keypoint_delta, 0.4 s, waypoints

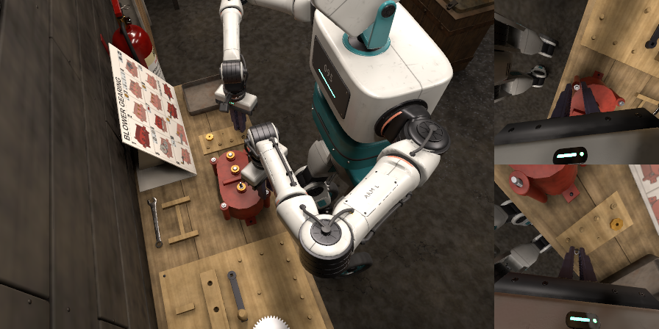R -96 979 763, 0 100 1, -88 -1 47, 12. L -10 909 474, 0 100 0, -68 0 -73, 24. Base. Camera 1824, -6 85 53, 100 7 0

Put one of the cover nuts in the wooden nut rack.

R501504501511500493487500506 L501500500515500517483500482 B500500500
